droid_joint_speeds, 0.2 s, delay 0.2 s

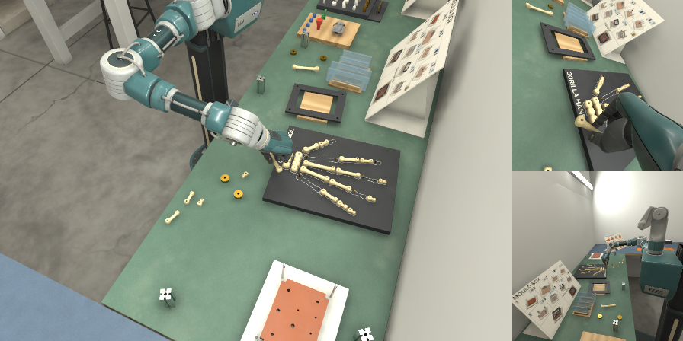R joints 103 80 -109 96 122 -61 -58, 481 -334 71, -2 0 -100, 44 90 -1, 0, tips 16 37 125, 16 57 126, 6 45 62, -10 43 55, -22 42 51. Torso joints 656. Base. Camera 844 -867 877, -38 47 -80, 79 62 -1

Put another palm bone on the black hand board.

[-0.32, -0.71, 0.20, -1.00, 0.25, -0.47, -0.71, 1.00, 0.000, 0.000, 0.000, 0.000, 0.000, 0.000, 0.000, 0.000, 0.000, 0.000, 0.000, 0.000, 0.000, 0.000, 0.000, 0.000, 0.000, 0.000, 0.00]
